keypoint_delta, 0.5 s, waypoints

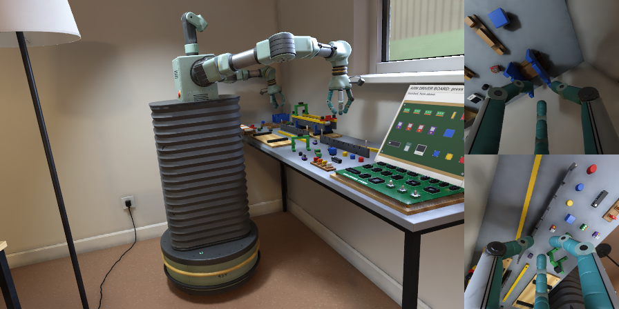R 442 193 1362, 0 100 0, -96 0 -27, 30, tips 0 -23 146, 20 11 146, -20 11 146. L 301 239 2255, 22 97 6, -22 -1 98, 34, tips 0 26 147, 21 -12 147, -21 -12 147. Base. Camera 1093, -2 24 97, 100 10 0

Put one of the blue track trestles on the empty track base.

R500500500496500499504500501t500500500i500500501m500500501 L500572501500500505509499498i501500500m499500500 B500500500
